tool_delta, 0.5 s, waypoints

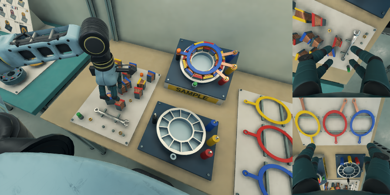R 450 314 136, 0 100 0, -38 0 -93, 112, tips 19 -66 131, 19 66 131, -19 66 131, -19 -66 131. L -122 413 300, 0 100 0, -4 0 -100, 40, tips 19 28 131, 19 -28 131, -19 -28 131, -19 28 131. Base. Camera 1445, 0 83 55, 100 0 0

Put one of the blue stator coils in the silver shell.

R500500500i500500500 L434455495500500487502t500500500i500498500m500500500r500502500 B500500500
